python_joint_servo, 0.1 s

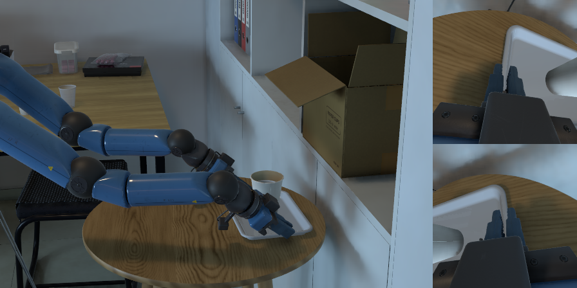R joints 19 51 45 32 -56 -22, 834 -375 807, 74 20 -65, 3 -96 -27, 10. L joints -30 50 46 -20 -47 46, 791 -124 807, 77 -15 -62, 3 -96 26, 10. Torso joints 494. Camera 411 -1887 1596, 16 93 -34, 99 -17 -1
right.servo_j([0.334, 0.890, 0.777, 0.552, -0.972, -0.392])
right.gripper.move(0.010)
left.servo_j([-0.518, 0.866, 0.800, -0.356, -0.819, 0.798])
left.gripper.move(0.010)
torso.move(0.494)

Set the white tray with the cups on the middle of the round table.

right.servo_j([0.333, 0.884, 0.826, 0.530, -1.007, -0.367])
right.gripper.move(0.000)
left.servo_j([-0.520, 0.864, 0.839, -0.353, -0.858, 0.783])
left.gripper.move(0.000)
